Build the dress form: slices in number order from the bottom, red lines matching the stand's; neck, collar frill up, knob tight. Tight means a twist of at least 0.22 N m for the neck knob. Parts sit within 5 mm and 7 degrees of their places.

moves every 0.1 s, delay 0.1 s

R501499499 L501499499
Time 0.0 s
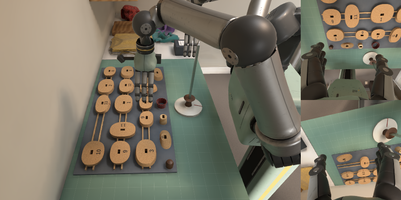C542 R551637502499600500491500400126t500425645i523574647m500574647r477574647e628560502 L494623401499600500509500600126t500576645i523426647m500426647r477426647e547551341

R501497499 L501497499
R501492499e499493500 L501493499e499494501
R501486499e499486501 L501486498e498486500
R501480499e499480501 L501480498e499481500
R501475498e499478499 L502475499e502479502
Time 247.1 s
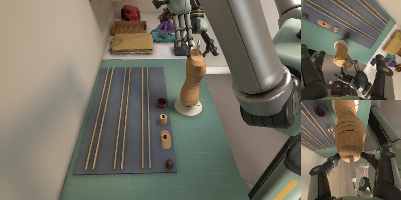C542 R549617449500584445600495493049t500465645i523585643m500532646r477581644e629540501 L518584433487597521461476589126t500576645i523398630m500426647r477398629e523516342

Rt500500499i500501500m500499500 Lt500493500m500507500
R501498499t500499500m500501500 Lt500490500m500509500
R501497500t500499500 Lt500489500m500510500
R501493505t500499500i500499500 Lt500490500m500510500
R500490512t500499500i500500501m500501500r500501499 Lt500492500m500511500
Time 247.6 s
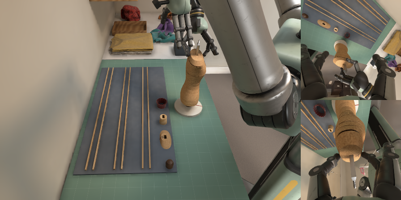C542 R549616449500584445600495493053t500463645i523585642m500534647r477581644e629540501 L517584433487597521461476589112t500566645i523398630m500436647r477398629e523516342

R500485524t500495500i500509494m500505500r500511493 Lt500494500m500511500
R500481535t500492500i500512492m500509500r500516490 Lt500494500m500511500
R501478543t500489500i500511492m500511500r500515490e501490492 Lt500494500m500511500
R504478544501501500500t500488500i500506495m500512500r500511492e498493494 Lt500493500m500511500
R507477531504506500500t500487500i500504496m500512500r500508494e504495497 Lt500492500m500511500
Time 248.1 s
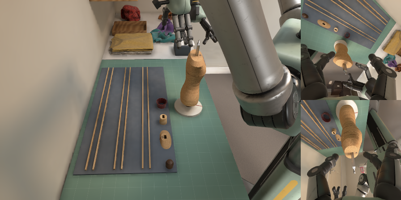C542 R549607465500584445600495493067t500457645i523594636m500541647r477594636e631536498 L518584433487597521461476589085t500556646i523398630m500453647r477398629e523516342

R511475517508511499500t500487500i500506495m500512500e513492496 Lt500491500m500510500
R513474506511513498500t500487500i500506495m500512500e517489492 Lt500491500m500505500
R513473501512514498500t500488500m500512500r500501499 Lt500491499m500503499
R512475497512515497500t500488500m500512500 L501502496500502499500t500491499
R511475496511515497500t500487500i500502498m500511500 L502507495500505499500t500492500m500501500
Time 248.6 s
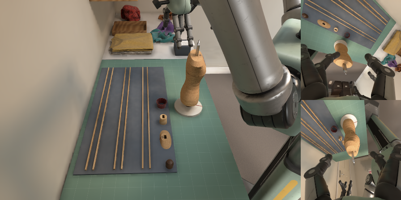C542 R554596476493590456597496476099t500441645i523602630m500558647r477602630e640531495 L518584433487597520461476589064t500546646i523398630m500464647r477398629e523516342

R512476494511514496500t500491501m500511500e509480481 L503514493500510498500t500499500m500504500
R513476493511514495500e508478476 L505520490500514496500t500495499i500503503m500512498r500504503
R516478492511515495500t500496500m500503500e508480476 L506523488500516495500t500498500i500499500m500500501r500499500
R519482491510515495500 L506524487500518495500t500497500m500496501r500499499
R522489490509514494500 L506524488500518496500m500494501
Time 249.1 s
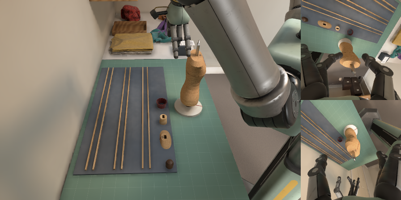C542 R562582474490598480584498446126t500427646i523601631m500575647r477602629e646522485 L520593430496598522478478595048t500538645i523399630m500472646r477400631e516521337

R524497491509514493500e507487481 L506525489499518496500
R522505492509514493500e508487481 L505525489499518495500
R519511493507513494500e504492488 L505524489499517495500
R515512494505508496500 L505525488498517496500
R511511496502503498500 L504525489498517496500
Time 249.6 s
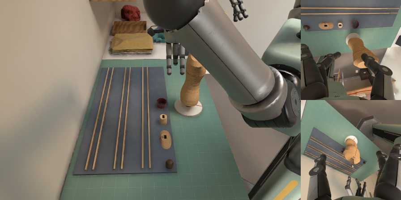C542 R573581470497600497568500427126t500424645i523601631m500574647r477602629e651516476 L523605424510598519507480598052t500536645i523399630m500466647r477398629e508528333

R507506498500501499500 L504525490498517496500e493508504
L504526490497518496500
L503525489497518496500
L502524489497517497500
L501525489497517497500
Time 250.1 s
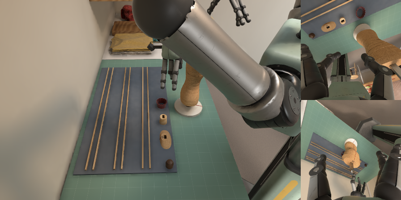C542 R576585469500600500564500423126t500424645i523601630m500574647r477602629e653517477 L525621418524597508541483590052t500536645i523399630m500466647r477397629e503533336

L501526489497518497500
L500525490496518497500
L500525490496517498500
L500525490496517498500
L499526490496518498500
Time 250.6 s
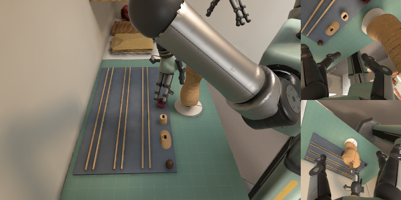C542 R576585469500600500564500423126t500424645i523601630m500574647r477602629e652516477 L525635412529595492567486572052t500536645i523399630m500466647r477397629e501536345

L498525490496518499500e496511525
L497526490496518499500e496513525
L496526490496517499500e495516524
L495525490496517500500e496517524
L495524490496517500500e496519524
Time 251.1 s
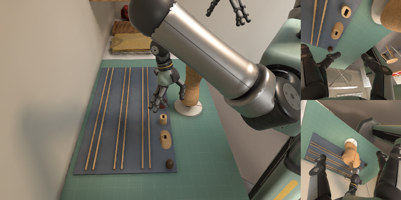C542 R576585469500600500564500423126t500424645i523602630m500574647r477602629e653516477 L523650406526593475588488547052t500536645i523399630m500466647r477397629e500542358

L494525490496518501500e498518525
L494525490496518501500
L493525490495518501500
L492523491496516501500
L492520492497515501500
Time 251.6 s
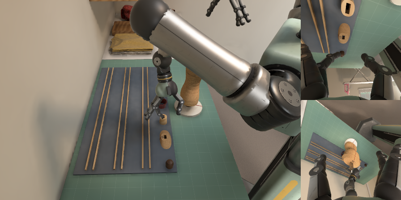C542 R576584469500600500564500423126t500424645i523602630m500574647r477602629e653516477 L519664401514590460598491515052t500536645i523399630m500466647r477397629e500550371

L492517493498510501500
L494513494499505501500e498512506
L497507496e496510501
hold
hold
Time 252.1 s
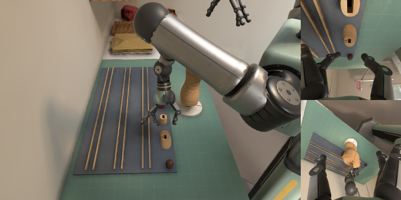C542 R576585469500600500564500423126t500424645i523602630m500574647r477602629e653517477 L515673398507589455600492500052t500536645i523399630m500466647r477397629e501556377

hold
L500504498
L500511497500499500500
L499522495500497500500
L498530494500497500500e487532499
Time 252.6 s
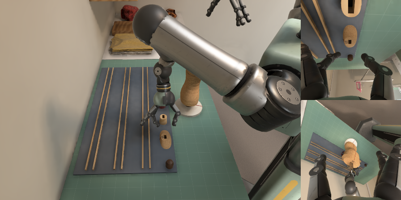C542 R576585469500600500564500423126t500424645i523602630m500574647r477602629e653516477 L515675398507589455600493500052t500536645i523399630m500466647r477397629e500557377

L499532493500498500500e487534498
L500527492
L501520493501499501500
L501512496
L501506497
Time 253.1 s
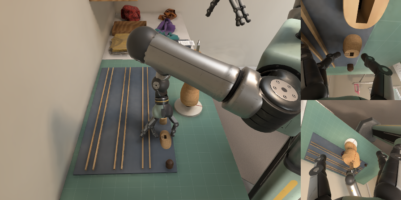C542 R576585469500600500564500423126t500424645i523602630m500574647r477602629e653517477 L514690394508589455600493504052t500536645i523398630m500466647r477397629e495571377

Li500499499
Li500499499
hold
Lt500498500i500502501m500502500
Lt500495500m500505500
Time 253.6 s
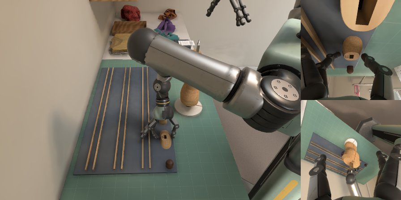C542 R576585469500600500564500423126t500424645i523602630m500574647r477602629e652517477 L514691394506589456600495504052t500536645i523396628m500466647r477397629e495572378

L500502498t500491500m500509500
L500503498t500489500m500507500
L500504498t500495500m500505500
Lt500498499m500505499
Lt500492498i500503503m500515496r500504503
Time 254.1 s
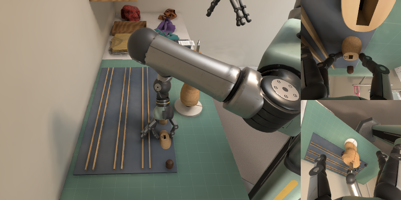C542 R577584469500600500564500423126t500424645i523602630m500574647r477602629e652516477 L514691394505590456600496504040t500530645i523397629m500472647r477397629e495572378

Lt500486496i500506505m500524492r500506505
Lt500484495i500509508m500525491r500506505
Lt500482495m500525491r500506505
L501502497499500496500i500510508r500506505
L501498497t500483495r500507505
L501492497i500508507r500507504
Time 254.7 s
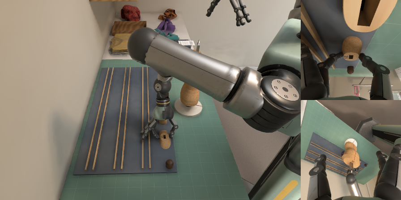C542 R577585469500600500564500423126t500424645i523602630m500574647r477602629e652517477 L514691394505590456600497504037t500529645i523398630m500474646r477406636e495572378

L502482497i500506505r500507504
L502474498i500506505r500507504
L501476499t500488497i500507505m500518495r500507504
L501484499t500492498m500511497r500507504
L501492499r500507503
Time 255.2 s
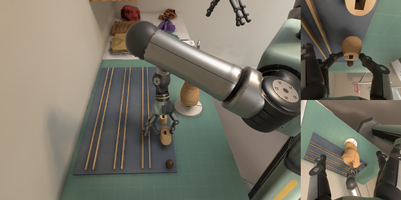C542 R576584469500600500564500423126t500424645i523602630m500574647r477602629e653517477 L514682394508589455600494504037t500529645i523407637m500474646r477416642e495565374

Li500503502m500512497
Li500503502
hold
L500498499
L500493500500499500500
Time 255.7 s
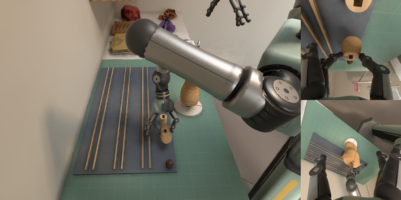C542 R576585469500600500564500423126t500424645i523602630m500574647r477602629e653516477 L514680394508589455600493504038t500529645i523413641m500473647r477423645e495564374

L500488501500497500500
L500483503500492500500
L499480506500487500500
L497480510500483500500
L497481514500482500500
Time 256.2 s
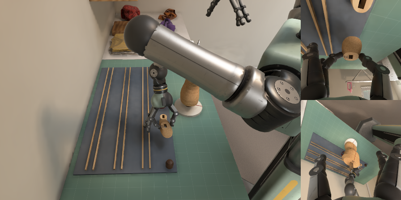C542 R576584469500600500564500423126t500424645i523602630m500574647r477602629e653517477 L514672396515589457598493519038t500529645i523413642m500473647r477423645e495561370

L497481515500482500500
L497481515500482500500
L497481515500482500500
L498480515500482500500
L498480513499482500500
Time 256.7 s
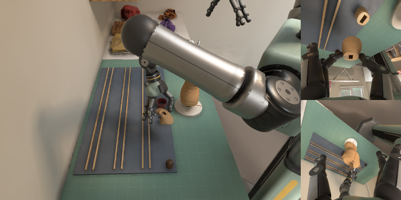C542 R576585469500600500564500423126t500424645i523602630m500574647r477602629e653517477 L512662405528589465585493551038t500529645i523413642m500473647r477423645e494559366

L499480512499482500500e500495495
L499479513500482500500e502490493
L499478512500482500500e502488491
L500477510500482500500e500492489
L501477509500482500500e498496487
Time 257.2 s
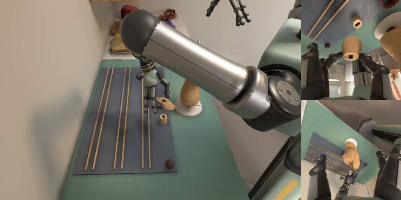C542 R576584469500600500564500423126t500424645i523602630m500574647r477602629e653516477 L511651413539589476563494578038t500529645i523413642m500473647r477423645e494554362

L500478508500482500500
L501477508500482500500
L501476507500482500500
L502476506500482500500e500494484
L503476506500482500500e502491483
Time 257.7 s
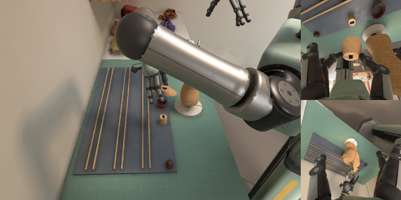C542 R576585469500600500564500423126t500424645i523602630m500574647r477602629e653516477 L512638418544589490533494594038t500529645i523413642m500473647r477423645e492553353

L503475505500482500500e501494482
L503475504500482500500
L503476503500482500500
L504476502500482499500
L504475502500482499500
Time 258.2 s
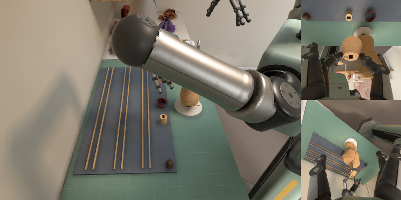C542 R576584469500600500564500423126t500424645i523602630m500574647r477602629e653517477 L513626421545589504502494600038t500529645i523413642m500473647r477423645e492550342

L504475502500482500500i500499499r500499500
L505475502500482500500
L506475502500482500500i500500499m500514496
L507476502500482500500i500503501m500513497
L509476503500482500500i500505502
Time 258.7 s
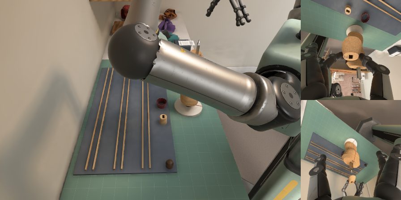C542 R576584468500600500564500423126t500424645i523602630m500574647r477602629e653517477 L515612423541589521465494593038t500529645i523414641m500473647r477422645e492551332

L510477504500482500500i500506503
L511478506500482499500t500491498i500506503m500515496
L513479507500482499500t500489497m500518494e504492497
L515480508500482500500t500488497m500520494
L516483509500482500500t500486496m500522492
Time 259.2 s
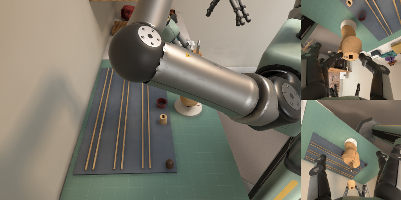C542 R576584468500600500564500423126t500424645i523602630m500574647r477602629e652516477 L520600426532589534435495576038t500529645i523421645m500474646r477422645e493549327

L518485511500482500500t500484495m500524491
L519487512500482500500t500483495m500525491
L520490512500482500500
L520492513500482500500
L521494513500482499500
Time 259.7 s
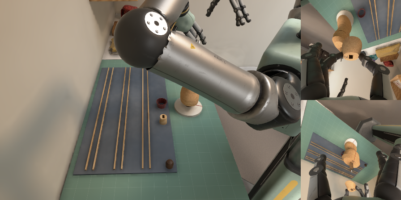C542 R576584469500600500564500423126t500424645i523602630m500574647r477602629e652516477 L529593432520589542415495552037t500529645i523422645m500474646r477422645e496544331

L522496513500482499500
L522498514500482500500
L521499514500482500500
L523501514500484500500e515484526
L523502515500487500500
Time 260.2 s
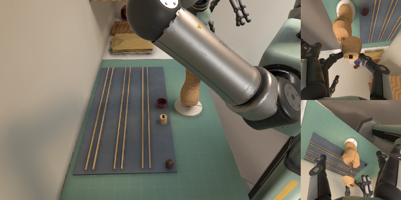C542 R576585469500600500564500423126t500424645i523602630m500574647r477602629e652516477 L541592441504589546402495517037t500529645i523422645m500474646r477422645e501537343

L520502513500492500500
L515501509
L508500504t500486496i500501500m500521493r500501500
Lt500491498m500514496
Lt500493498m500512497
